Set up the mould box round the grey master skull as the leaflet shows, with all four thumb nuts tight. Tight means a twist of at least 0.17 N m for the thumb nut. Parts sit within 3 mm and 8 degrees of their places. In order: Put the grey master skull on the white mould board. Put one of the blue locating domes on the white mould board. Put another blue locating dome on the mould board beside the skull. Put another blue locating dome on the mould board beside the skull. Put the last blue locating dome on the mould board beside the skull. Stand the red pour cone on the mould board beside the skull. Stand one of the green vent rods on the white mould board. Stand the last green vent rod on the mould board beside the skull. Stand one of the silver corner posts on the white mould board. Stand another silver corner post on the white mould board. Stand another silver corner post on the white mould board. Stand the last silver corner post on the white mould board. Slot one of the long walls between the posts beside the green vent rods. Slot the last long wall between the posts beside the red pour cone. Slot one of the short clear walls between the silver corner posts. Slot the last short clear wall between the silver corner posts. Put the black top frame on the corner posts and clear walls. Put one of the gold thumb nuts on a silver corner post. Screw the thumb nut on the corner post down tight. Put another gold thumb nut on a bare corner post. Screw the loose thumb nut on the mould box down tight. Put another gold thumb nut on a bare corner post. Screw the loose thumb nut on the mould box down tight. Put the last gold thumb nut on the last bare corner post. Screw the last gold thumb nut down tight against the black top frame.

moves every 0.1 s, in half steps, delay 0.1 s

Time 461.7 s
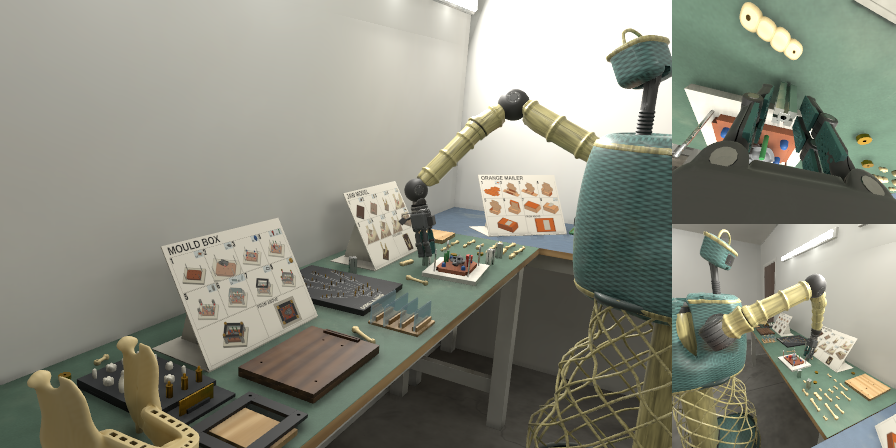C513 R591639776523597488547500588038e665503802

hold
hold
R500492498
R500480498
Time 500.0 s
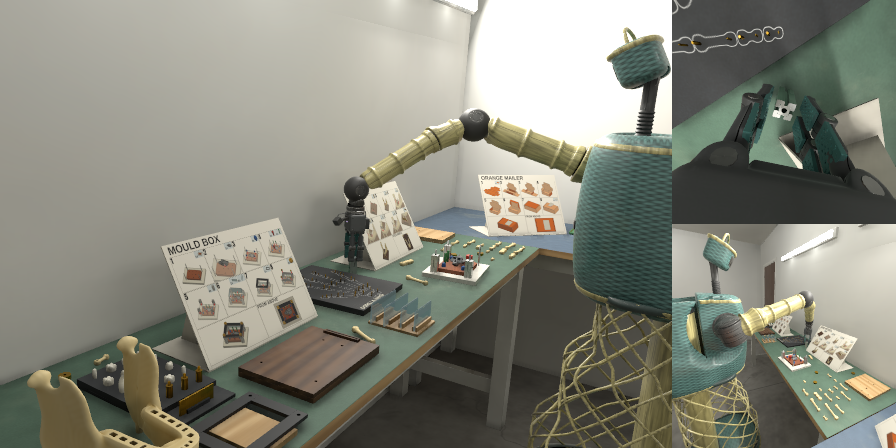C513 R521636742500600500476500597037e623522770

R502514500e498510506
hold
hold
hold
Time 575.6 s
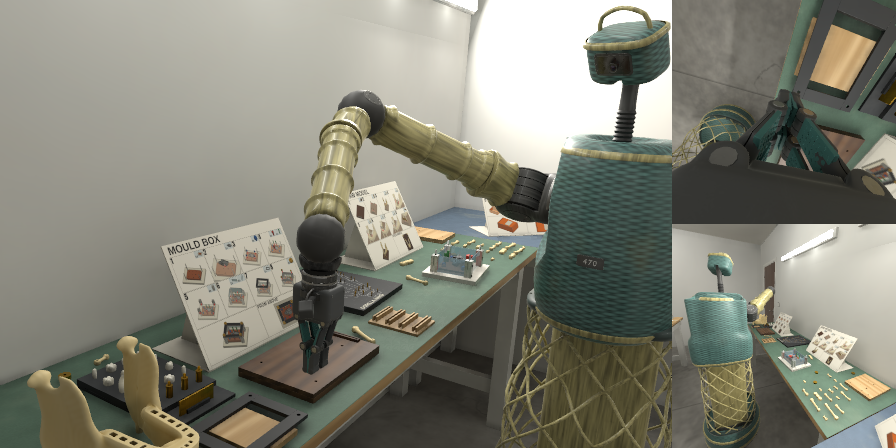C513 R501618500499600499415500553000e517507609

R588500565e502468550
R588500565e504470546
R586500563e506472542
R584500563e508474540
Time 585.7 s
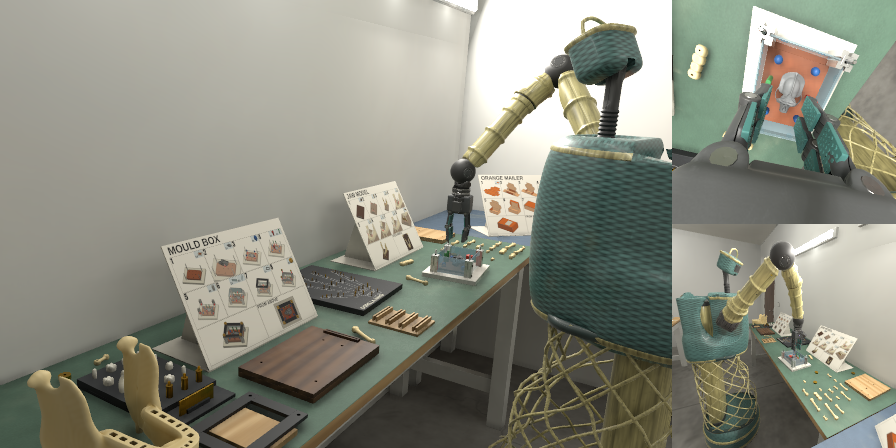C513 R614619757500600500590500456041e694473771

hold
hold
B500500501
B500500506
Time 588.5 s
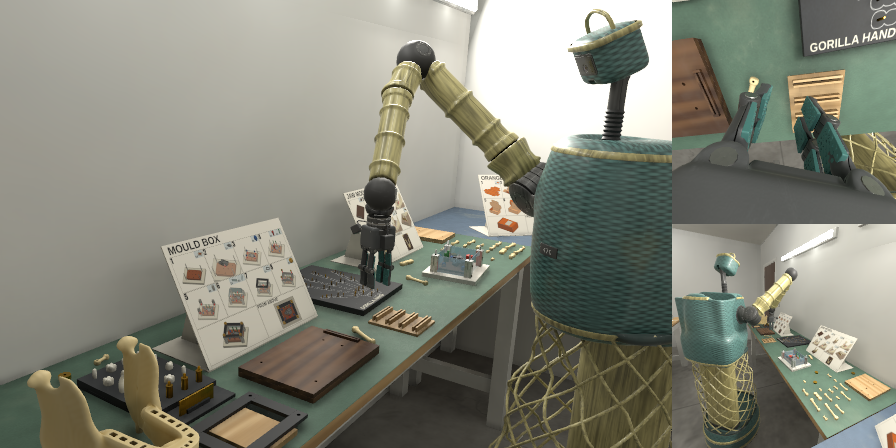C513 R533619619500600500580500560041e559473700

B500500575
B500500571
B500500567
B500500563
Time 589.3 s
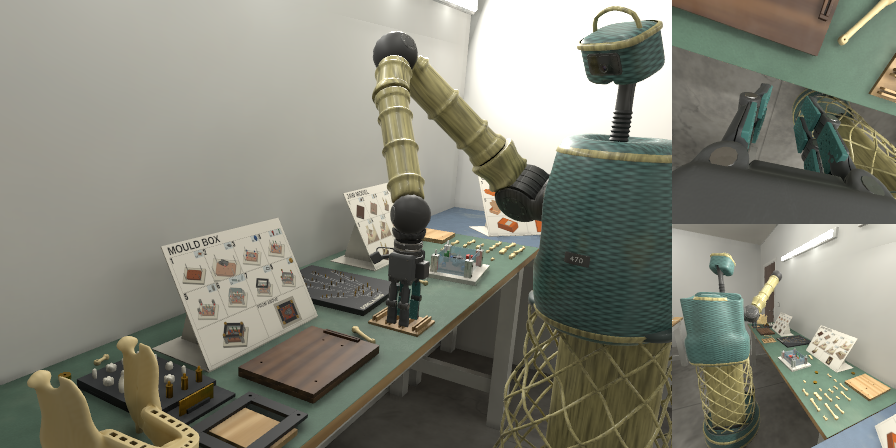C513 R546619560500600500551500586041e538473643

R500500502 B500500536
B500500529
B500500523
B500500517
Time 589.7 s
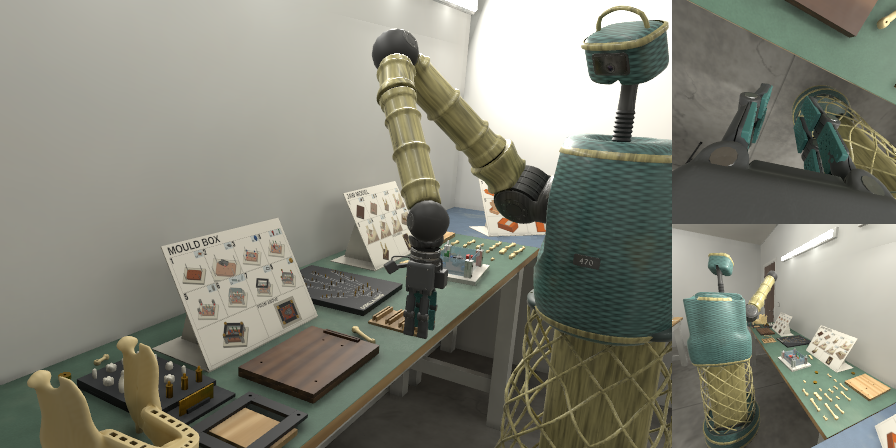C513 R553619545500600500541500591041e537473624

R500498502 B500500510
hold
R500500502
hold
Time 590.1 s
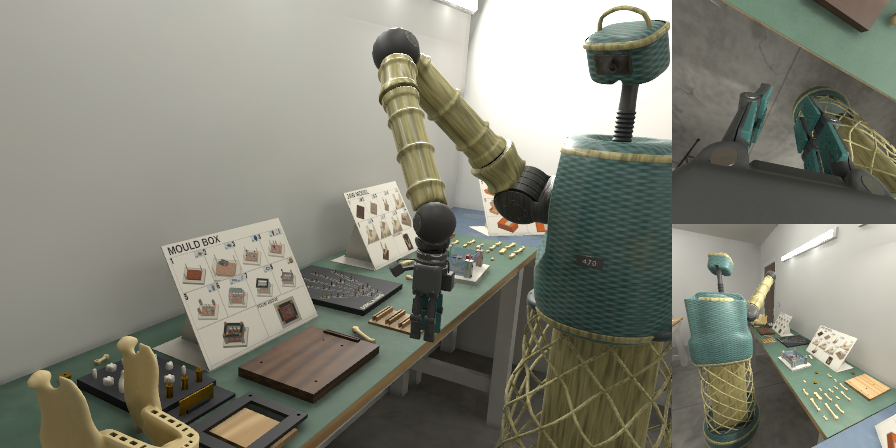C513 R554619543500600500539500592041e537473622

hold
R498500498
R486500486500494500500
R468500472500486500500
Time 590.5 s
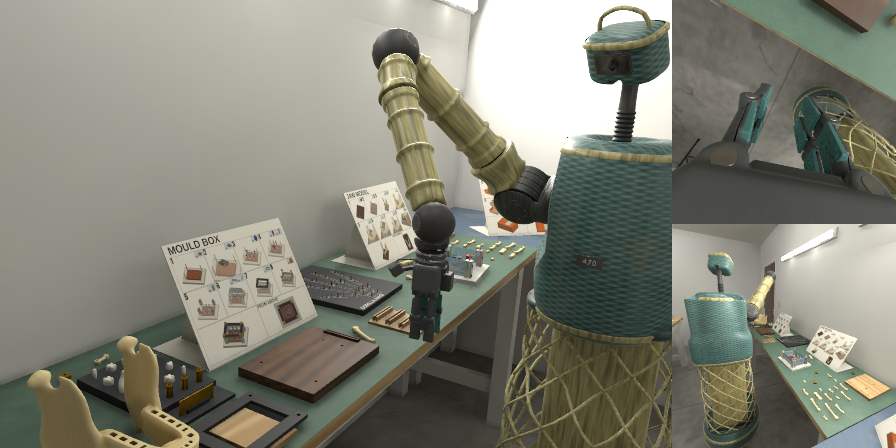C513 R553619542500600500538500593041e536473622

R448500456500476500500e468538498
R434500442500468500500e458550496
R424500434500460500500e458554490
R420500428500452500500e460558484
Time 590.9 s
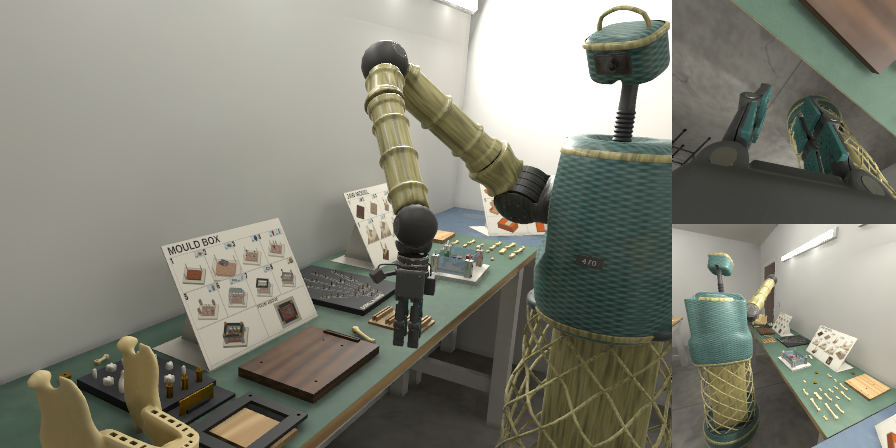C513 R539619531500600500515499599041e528483621

R418500429498450500500e464558480
R418500429498448500500e468556476
R416500429498446502500e472558470
R416500429498446502500e476558466
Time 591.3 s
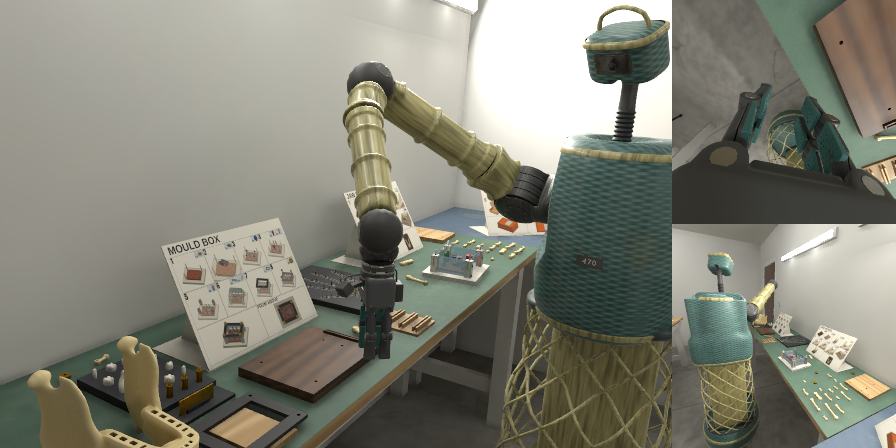C513 R523619517501600501480500598041e522493617

R418500429498446502500e480556462
R418500429498446502500e484554456
R422502430498450502500e488552452
R428502434498454502500e492550450
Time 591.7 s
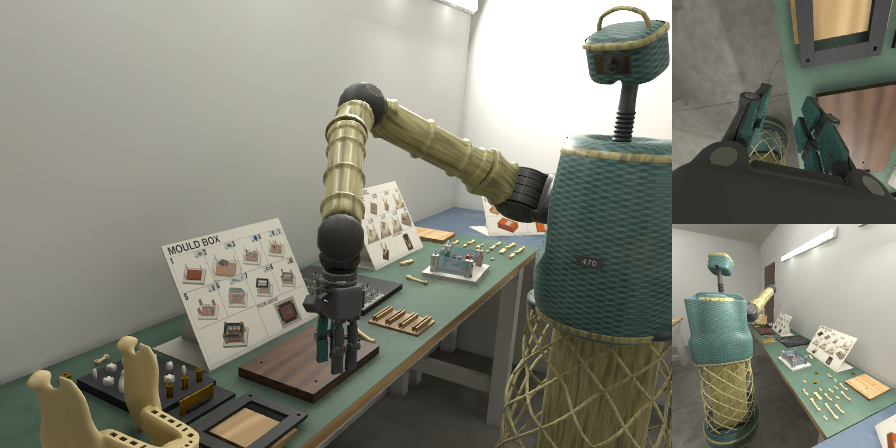C513 R502619500501600500440500580041e517509606

R434506440498460502500e496548452
R440508446498466502500e500544450
R448512450498472502500e500544456
R456518456498476502500
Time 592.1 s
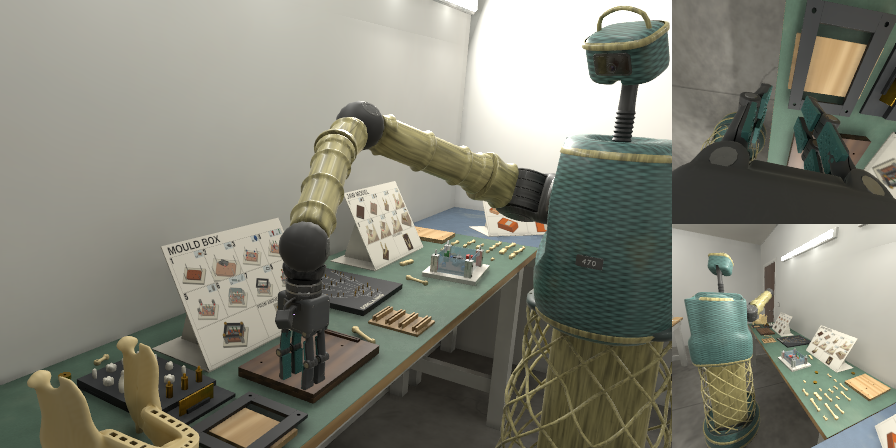C513 R489620489501600500422500563041e516517598

R464524464500480502500
R472526472500486502500
R484526480498492502500
R492528488
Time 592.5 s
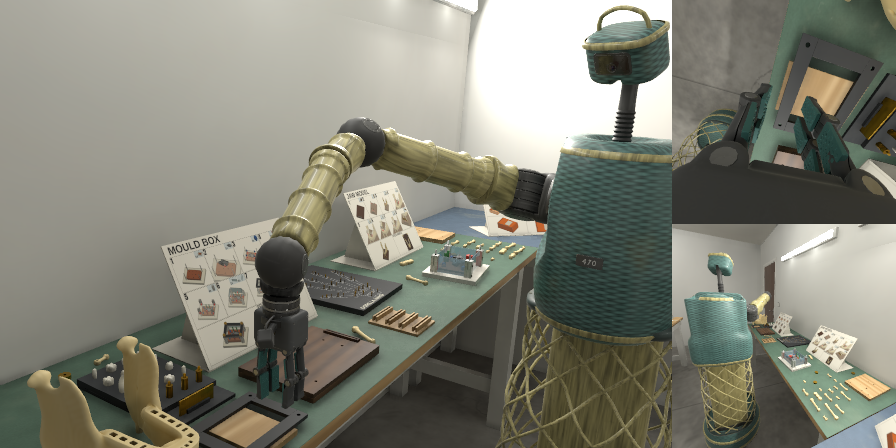C513 R482626483501600501415500552041e517525589

R496524496
R498518498
R500508498
hold
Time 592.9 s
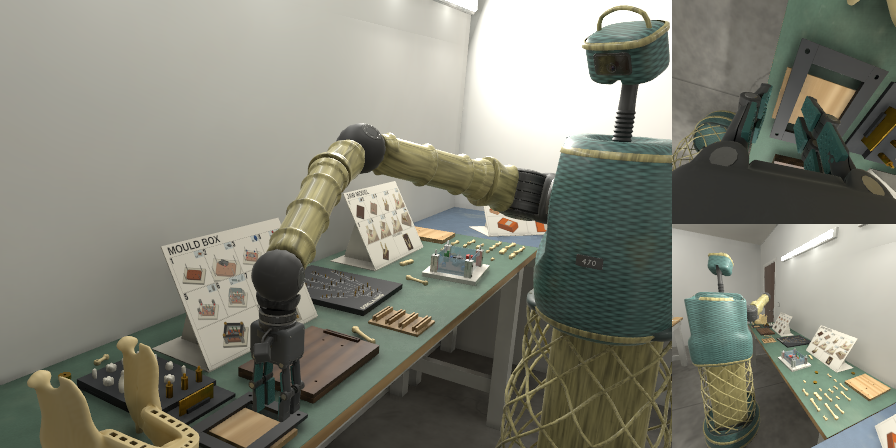C513 R481631481500600500414500551041e517529587

R502498502
R500498502
hold
hold
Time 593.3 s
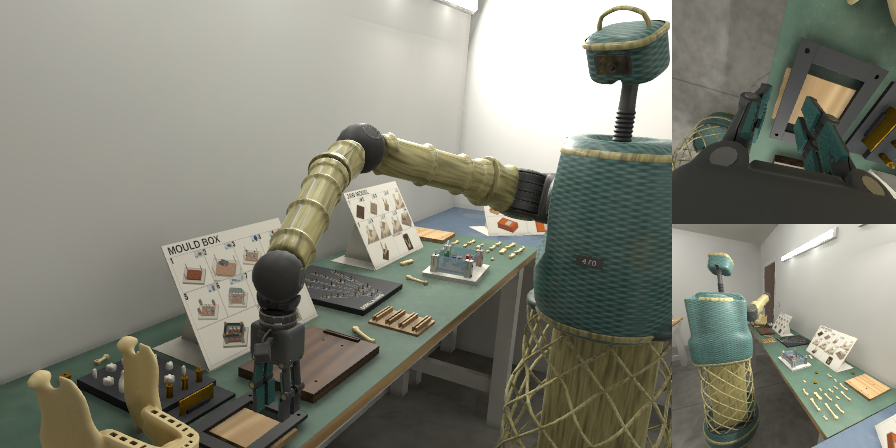C513 R480631482500600500414500551041e517529587

hold
hold
hold
R504498498
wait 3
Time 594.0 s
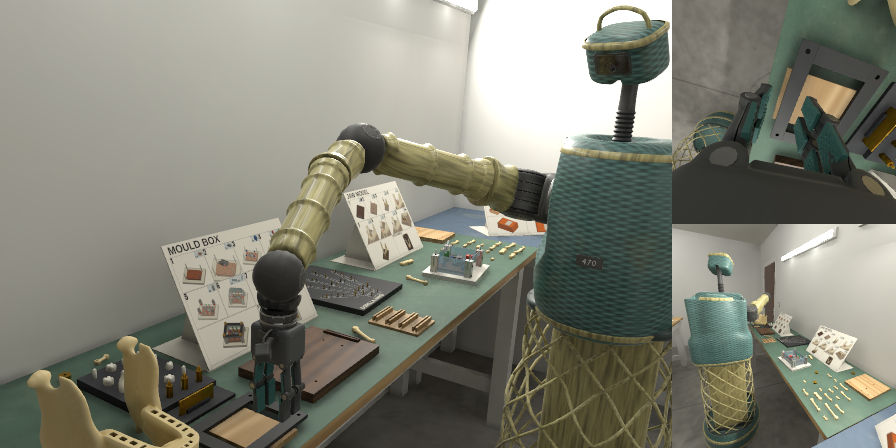C513 R481631481500600500414500552041e517529587

R496516506500502500500
R492534514e490522508
R492546514500502500500
R496546508
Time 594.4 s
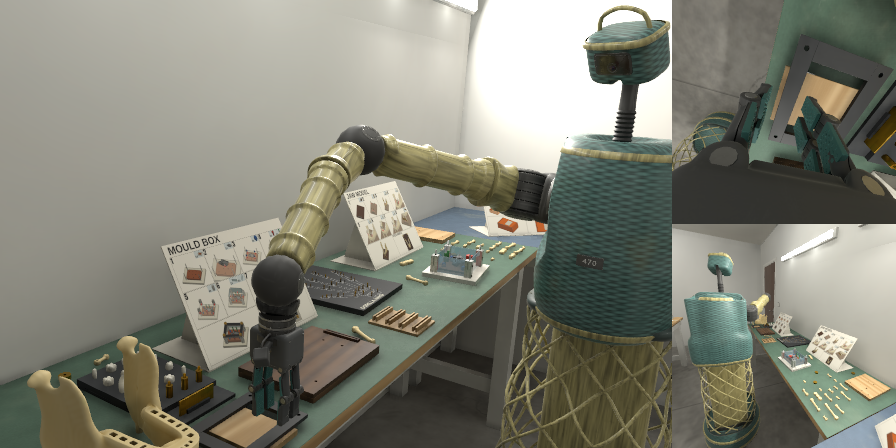C513 R480634483500600500415500552041e516531588

R500540502
R502532502
R502524502
R500518500
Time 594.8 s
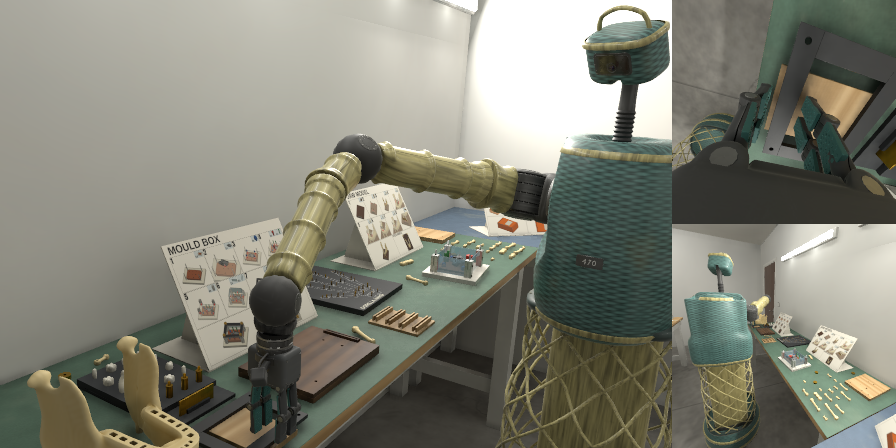C513 R479643484500600500415500553041e515535587

hold
R502502500
hold
hold
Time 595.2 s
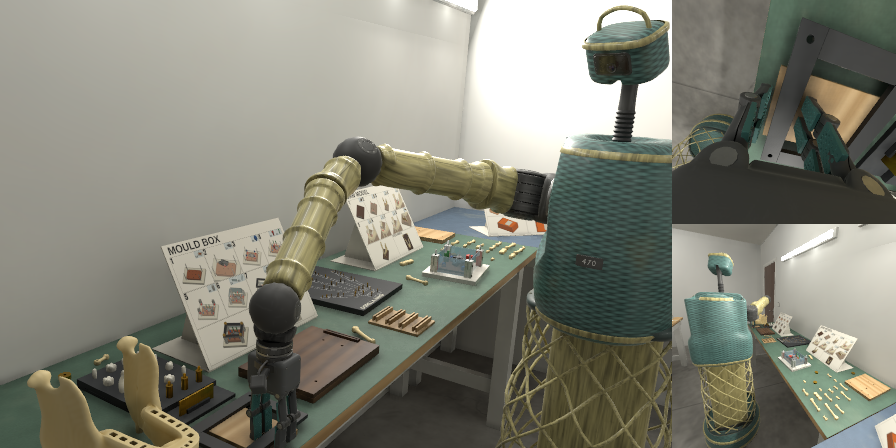C513 R479646484500600500415500553041e515536586

R500498500500500500460
R500500500500500500460
R500498500500500500464
hold
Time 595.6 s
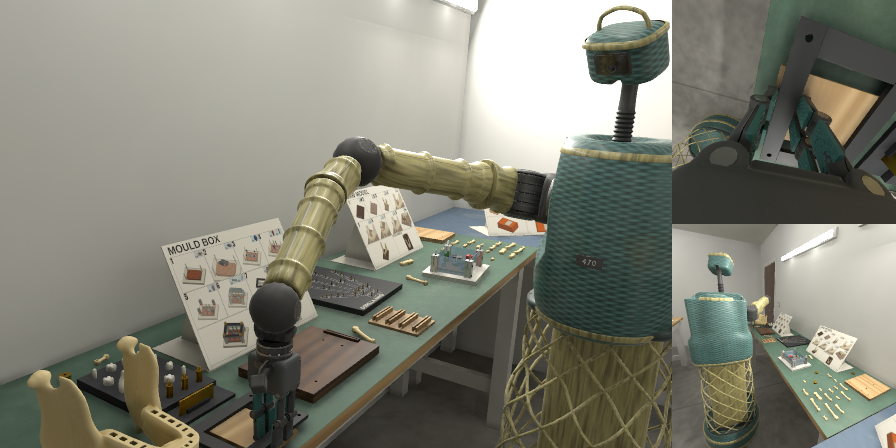C513 R479646484500600500415500553025e515536586

R502496500
R502484500
R500468500
R500450500e500478508
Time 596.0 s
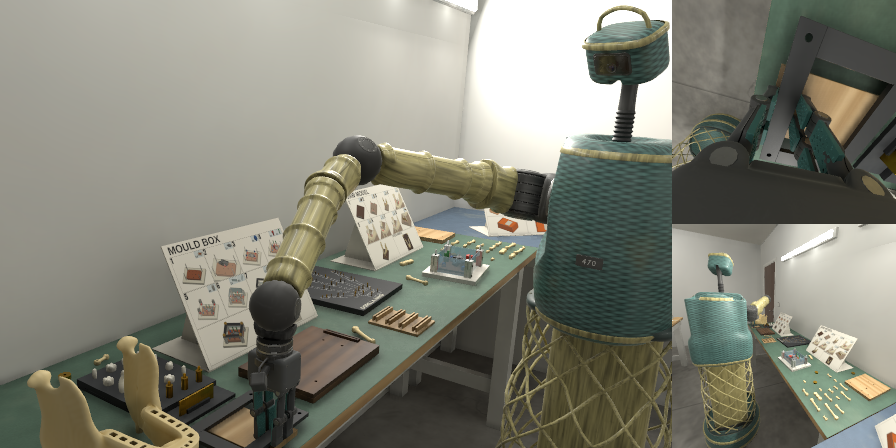C513 R479644484500600500415500553025e515536587

R504436500e500472514
R508422504e502458520
R518414512e502448528
R542424532e498440546
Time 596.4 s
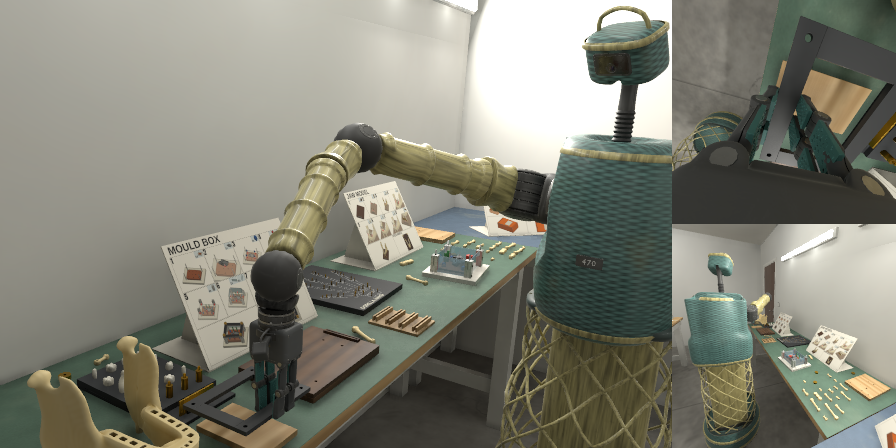C513 R480629485500600499415500553025e515529590

R568444550502500500500e496438560
R580464562e496444566
R584480565e496454566
R584492567e496462564
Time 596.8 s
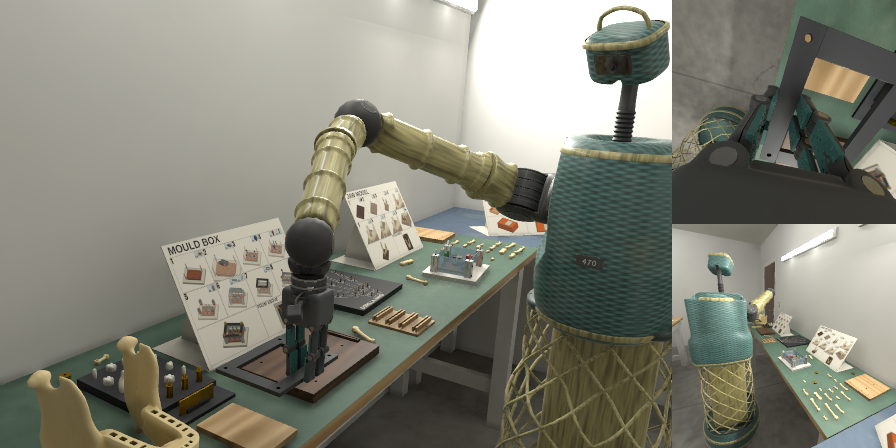C513 R495619496499600499415500553025e515516603

R586496567e498466558
R586500569e500468554
R588500567e502470552
R586500567e504472548
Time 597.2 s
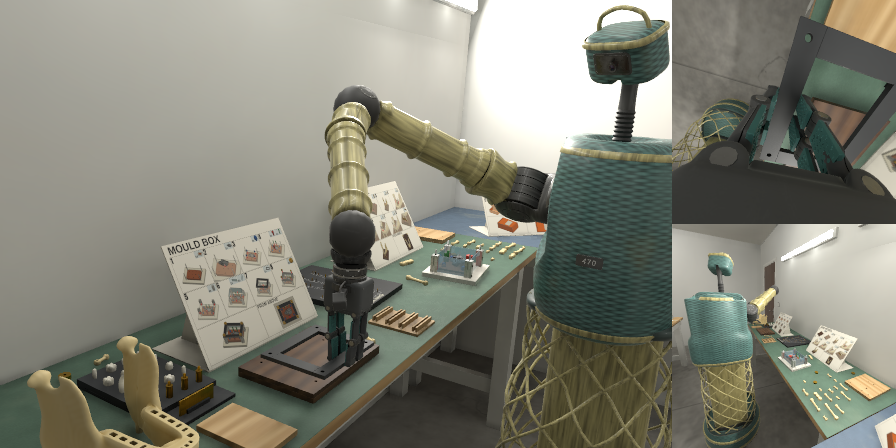C513 R513618510500600499415500553025e515507616

R586500567e506474546
R586500567e506476544
R584500565502500500500e506480538
R578498560e506482532
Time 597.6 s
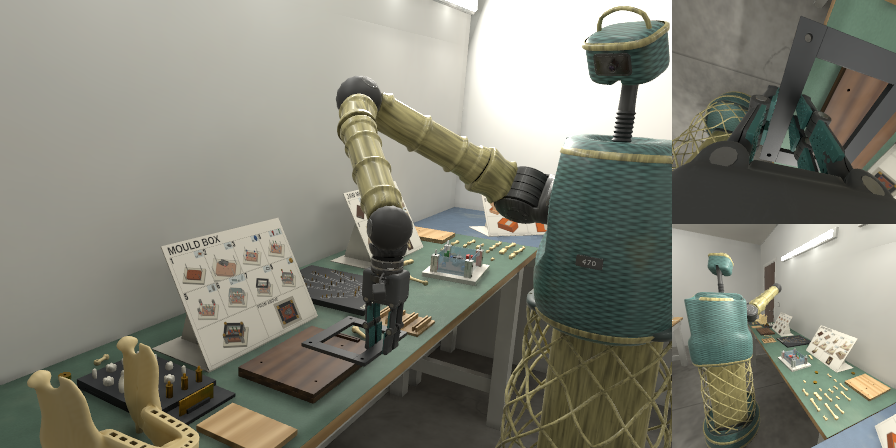C513 R532618525500600499415500553025e516502627

R570500554e506484526
R558500546e506484520
R548500538e504490516
R536500528
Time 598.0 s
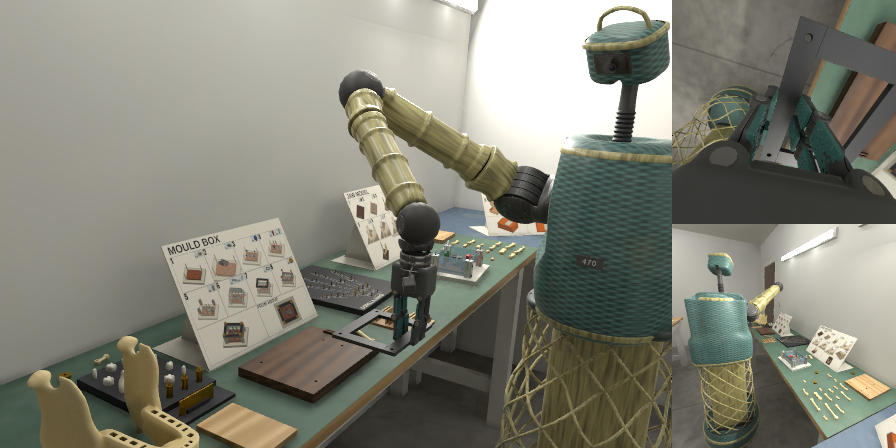C513 R546618536500600500415500553025e517498633

R526500520
R514500510
hold
R502500500
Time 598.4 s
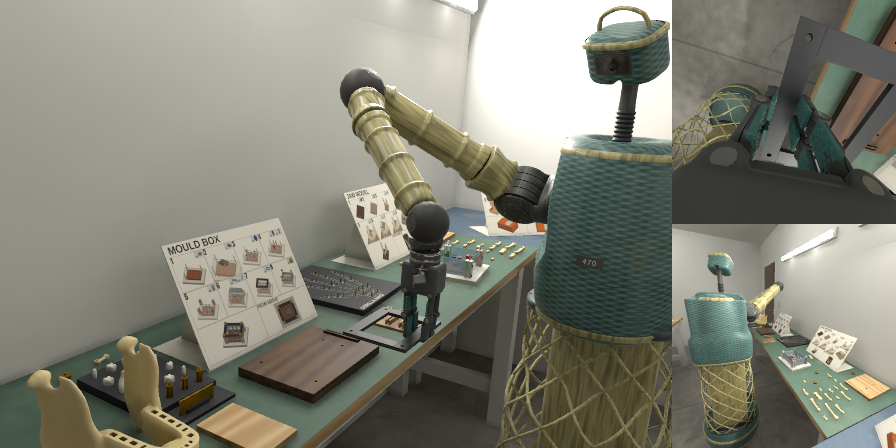C513 R551618539500600500415500553025e518496635

hold
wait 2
B500500499
R500498500 B500500495
B500500488
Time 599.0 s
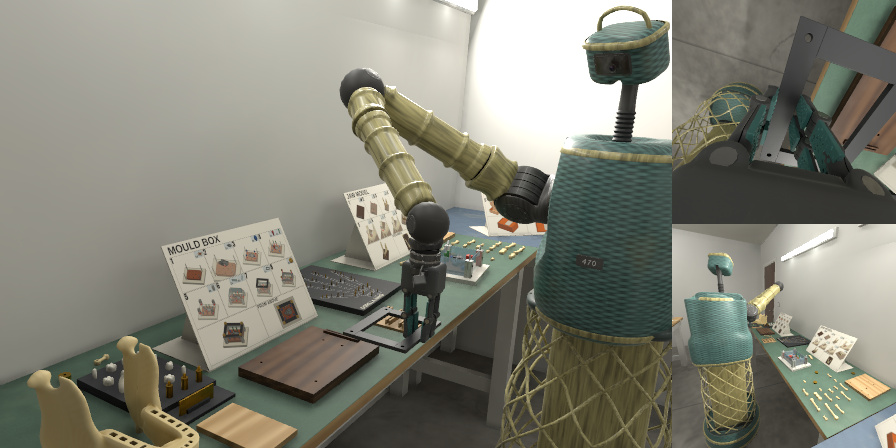C513 R550618540500600500415500553025e518496636

B500500481
B500500474
R500498502 B500500468
B500500461
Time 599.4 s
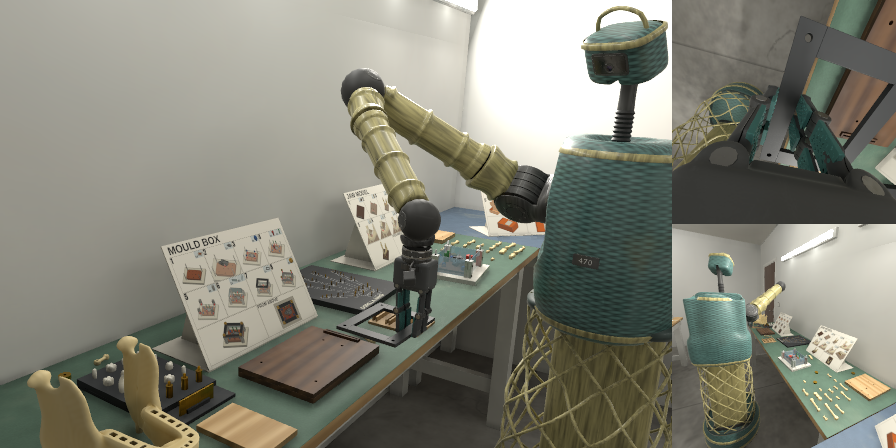C513 R545618549500600500419500559025e519496649

B500500455
B500500451
B500500446
B500500440
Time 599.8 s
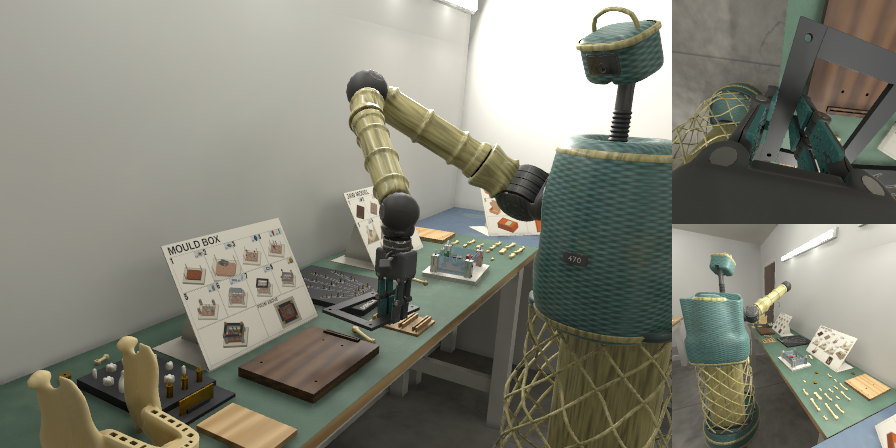C513 R536618569500600500428500569025e525496673

R502498502 B500500435
B500500432
B500500428
R500498500 B500500424
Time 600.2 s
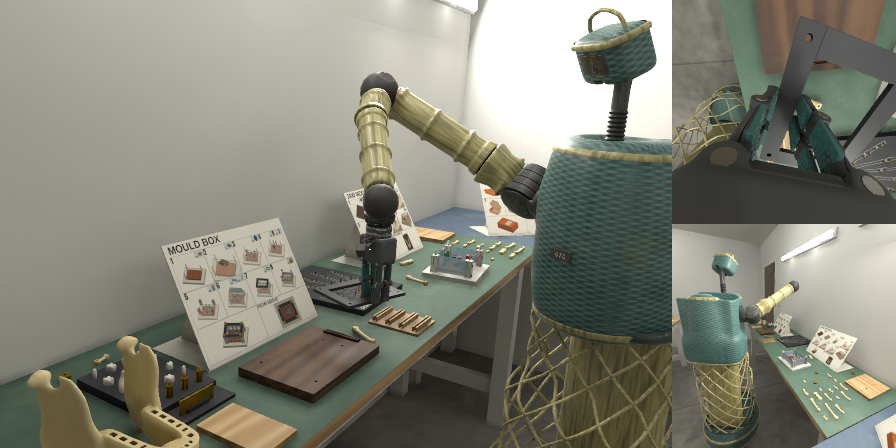C513 R529618601500600500443500582025e540496706

B500500422
B500500419
B500500418
B500500416
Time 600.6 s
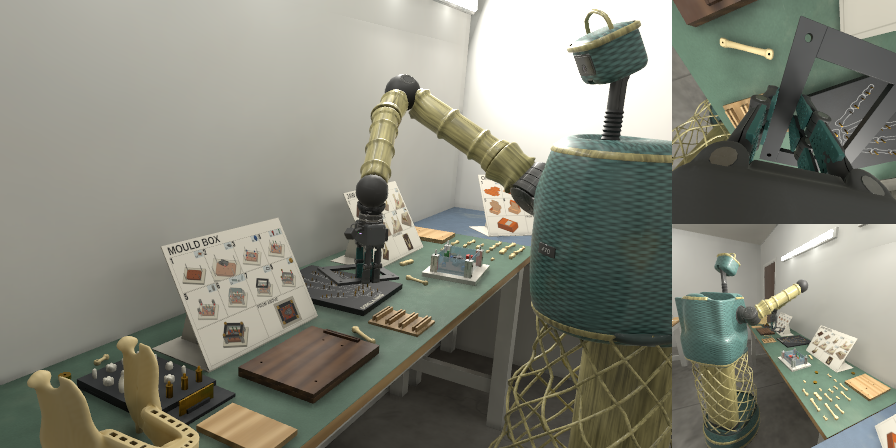C513 R528618639500600500465500594025e564496739

B500500416
B500500416
B500500416
B500500417
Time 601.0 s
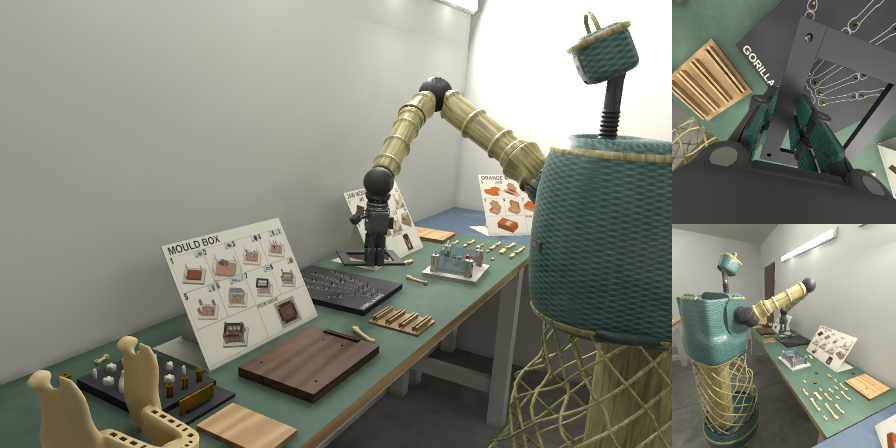C513 R536618674500600500486500599025e589496760

B500500419
B500500420
B500500422
B500500425
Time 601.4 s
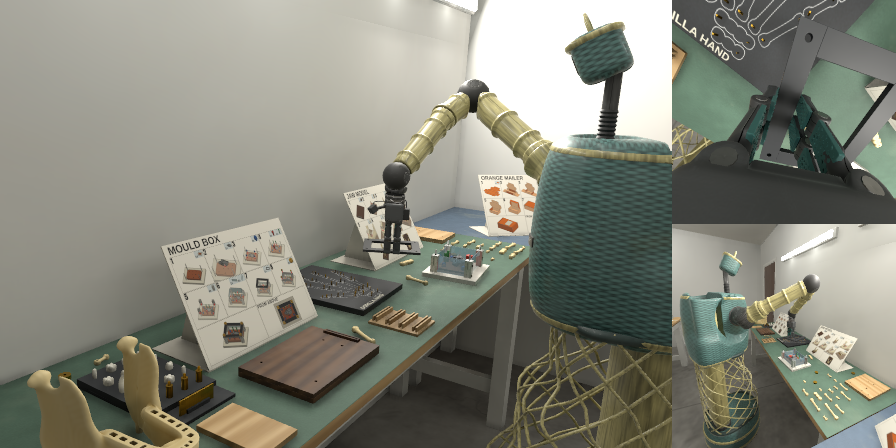C513 R553618709500600500511500599025e626496780

B500500430
B500500434
B500500437
B500500442
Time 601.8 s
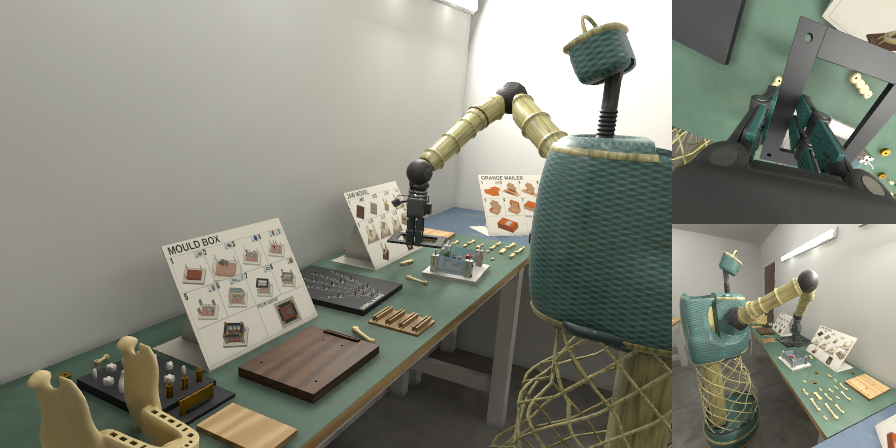C513 R578618738500600500535500594025e670496790

B500500447
B500500452
R498498496 B500500458
B500500464
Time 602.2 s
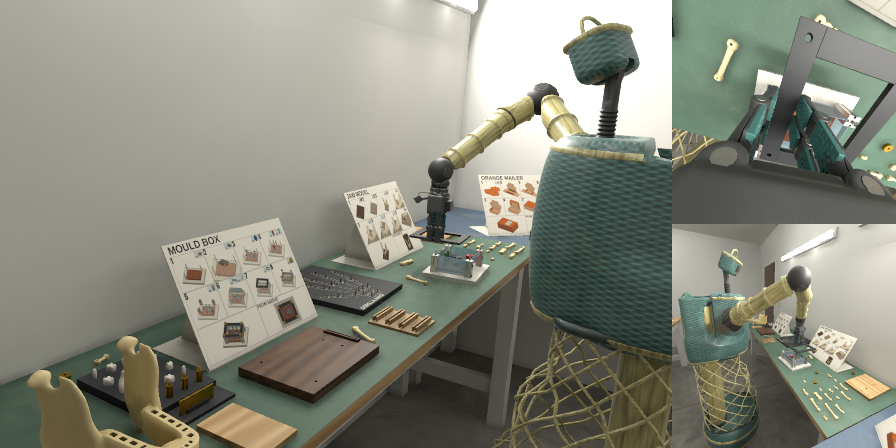C513 R598618753500600500549500587025e695496790

R498500498 B500500471
B500500477
B500500483
R498498498 B500500490
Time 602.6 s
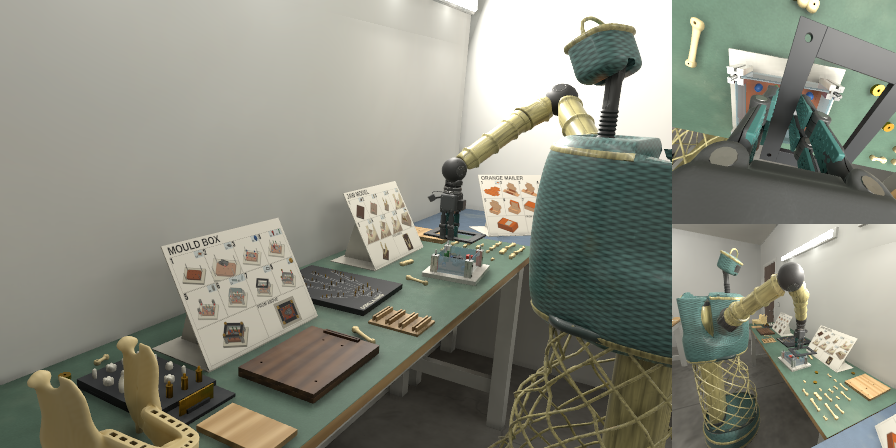C513 R608618760500600500556500583025e705496789

hold
hold
hold
R502498498500510500500
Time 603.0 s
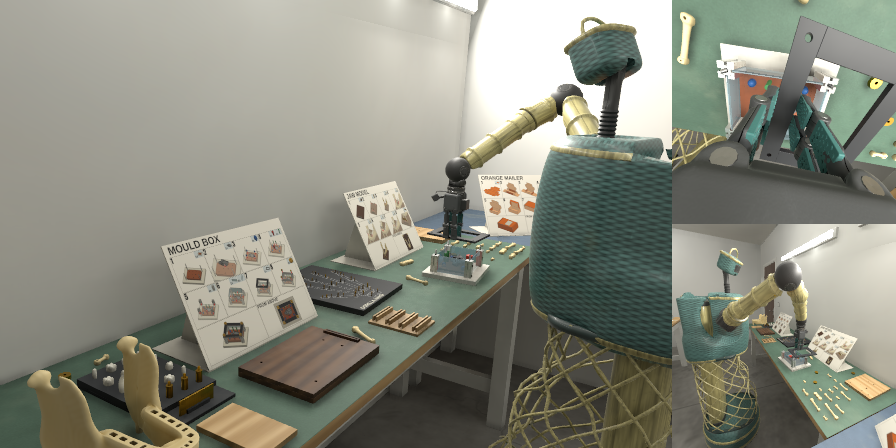C513 R610618761500600500557500582025e708496789

R502498498500520500500
R502498496502528500500
R502500494502534500500e496490494
R504500494500536500500
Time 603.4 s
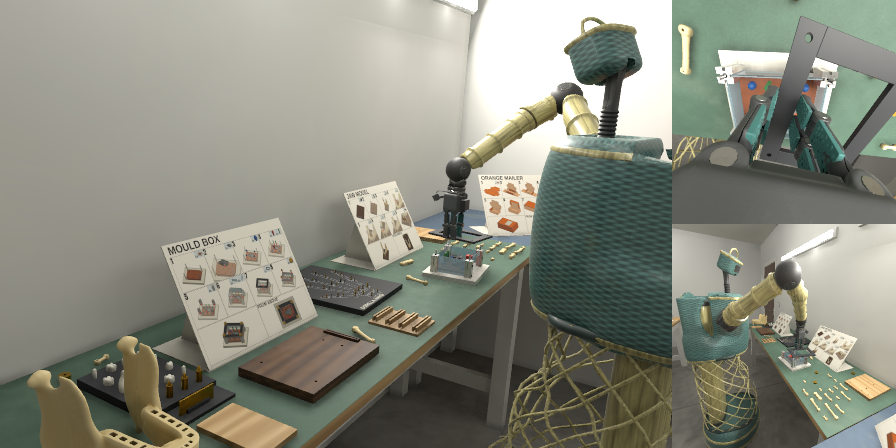C513 R611618761500600500568500574025e707494788

R504500496500536498500
R504498498500536498500
R502498498500538500500e498488492
R504498496502538500500
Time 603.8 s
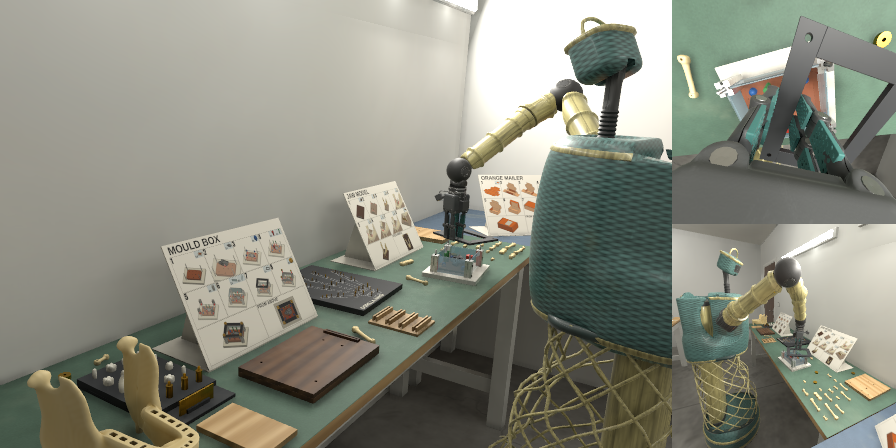C513 R612618760500600500585500552025e706492786

R506500496502536500500
R504500496500536500500e496490494
R502500496500538500500
R502500498500536498500
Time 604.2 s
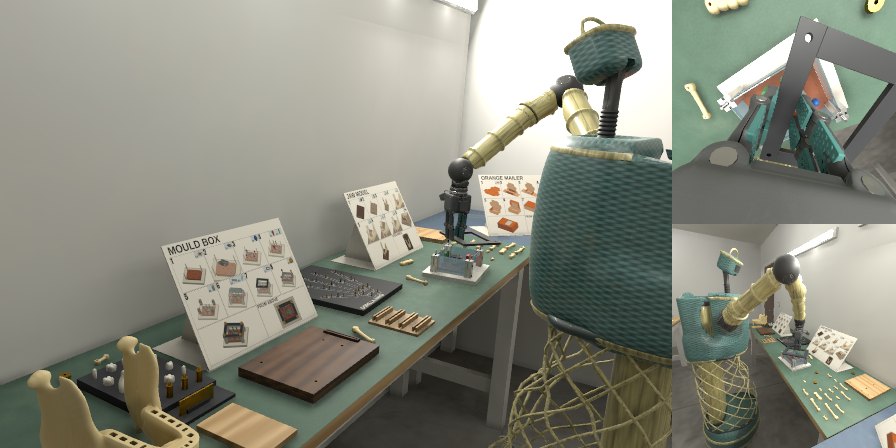C513 R613618759500600500598500522025e705488784

R502500496500536498500e492488492
R502500496500536500500
R504500496500536500500
R504500496500536500500
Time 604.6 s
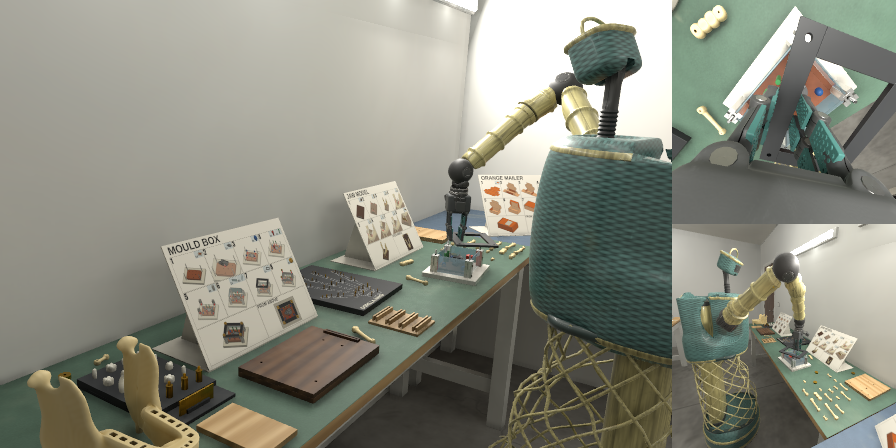C513 R613619759500600500600500494025e703485782

R502502496502536500500e488486488
R502502496502536498500
R504502498500534498500
R502500498500526500500
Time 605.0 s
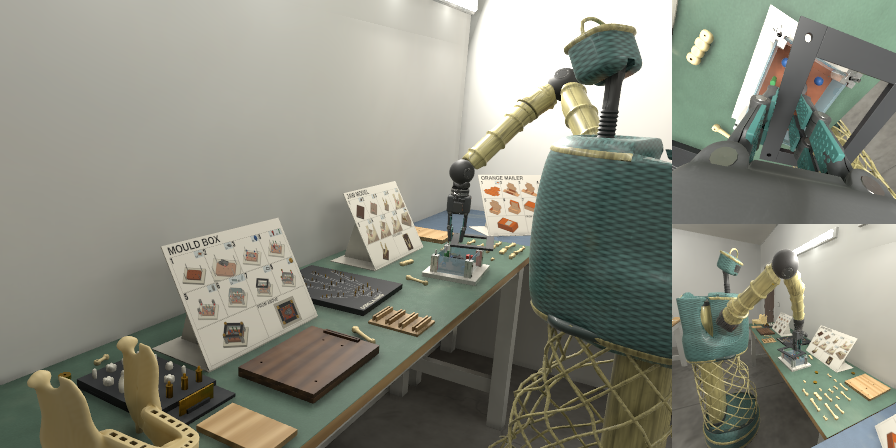C513 R614620758500600500594500466025e700482779

R500502498500518500500
R502506498500510500500e494502502
R502510496500504500500e496506506
R502508498
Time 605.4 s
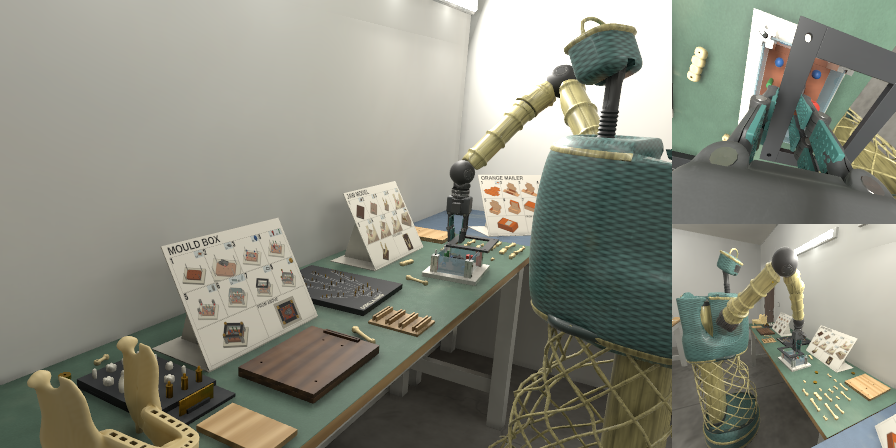C513 R614620758500600500590500456025e699481778

hold
hold
hold
hold
hold
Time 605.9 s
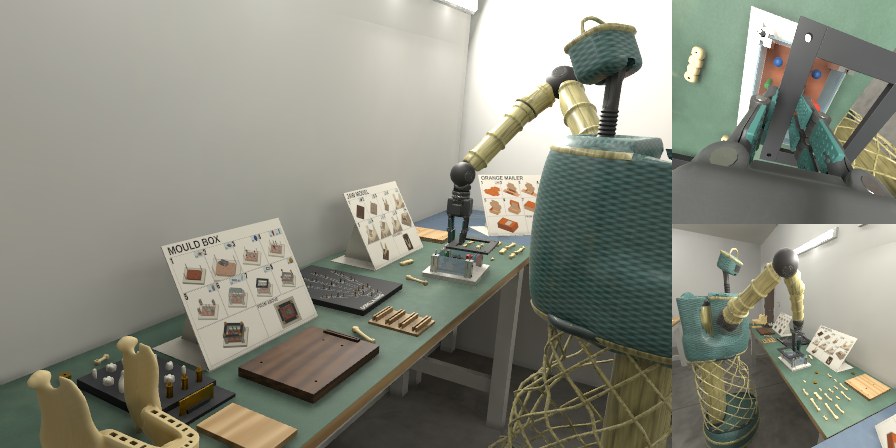C513 R614622757500600500589500455025e699481779

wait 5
R486500504
R472502510
R464504512
R464504510e476514506
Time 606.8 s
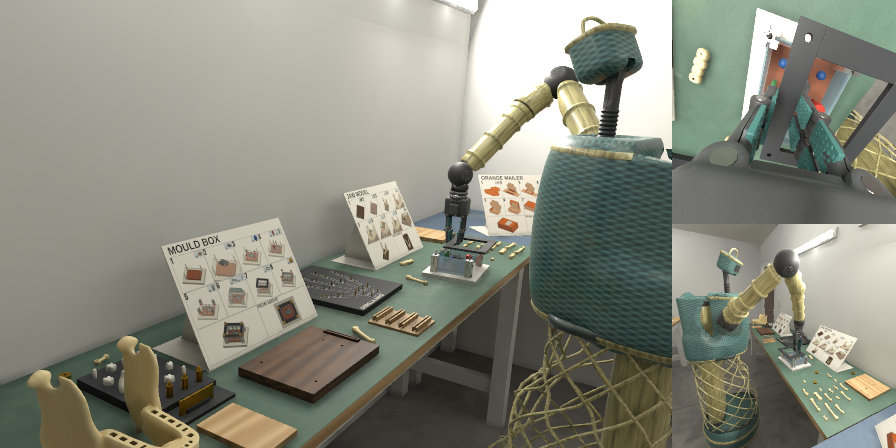C513 R612622759500600500589500455025e696482779

R470502508e480514506
R476502508
R482502504
R486500502
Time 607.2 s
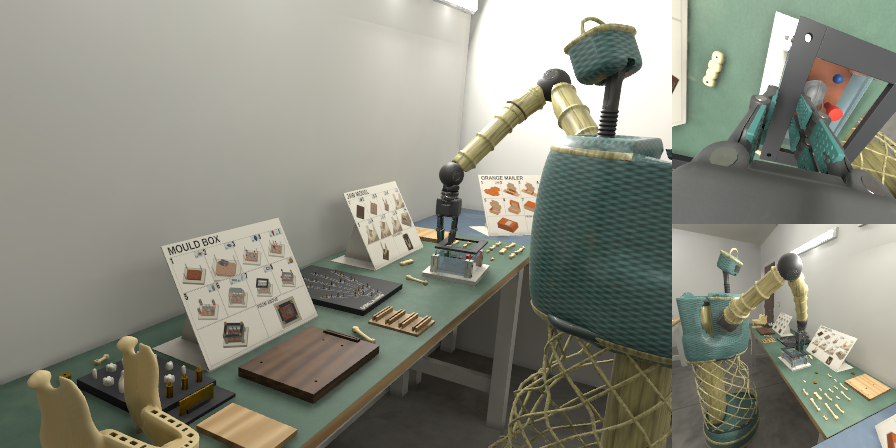C513 R605623761500600500589500455025e691484780

R492498502
hold
hold
hold
